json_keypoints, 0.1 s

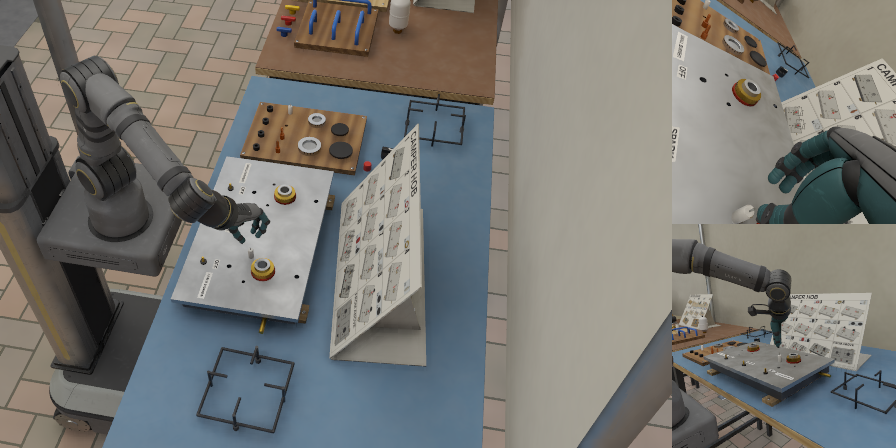R 409 -116 111, 2 2 -100, 70 71 3, 19, tips 13 24 104, 20 54 105, 5 57 105. Base. Camera 713 -1008 1229, -9 65 -76, 98 17 3
{"arm": {"points": [406.8, -118.8, 231.4, 395.6, -130.0, 110.8, 422.9, -102.2, 112.0], "thumb": [12.5, 24.2, 104.4], "index": [20.2, 54.5, 105.0], "middle": [5.5, 57.1, 105.3]}, "base": [0.0, 0.0, 0.000]}

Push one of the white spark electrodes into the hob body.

{"arm": {"points": [410.0, -114.1, 236.3, 392.3, -132.4, 116.4, 427.3, -96.8, 116.2], "thumb": [12.5, 17.7, 104.5], "index": [20.2, 60.8, 105.2], "middle": [5.6, 60.4, 104.8]}, "base": [0.0, -0.1, 0.000]}
